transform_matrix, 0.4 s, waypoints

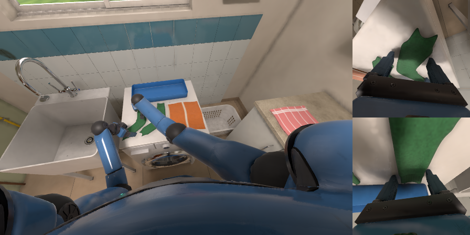R 680 158 867, 46 14 -88, -29 96 0, 71. L 497 234 867, 32 -33 -89, 72 70 0, 82. Base. Camera 98 -12 1574, 54 -9 -84, -17 -99 0
right matrix: -0.839 -0.286 0.462 0.680 -0.250 0.958 0.138 0.158 -0.482 0.000 -0.876 0.867; gripper: 0.071
left matrix: -0.619 0.715 0.325 0.497 0.633 0.699 -0.332 0.234 -0.465 0.000 -0.885 0.867; gripper: 0.082
base: 0.000 0.000 0.000

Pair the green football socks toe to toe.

right matrix: -0.840 -0.286 0.461 0.680 -0.253 0.958 0.133 0.158 -0.480 -0.005 -0.877 0.866; gripper: 0.039
left matrix: -0.623 0.715 0.317 0.497 0.634 0.699 -0.331 0.234 -0.458 -0.005 -0.889 0.865; gripper: 0.042
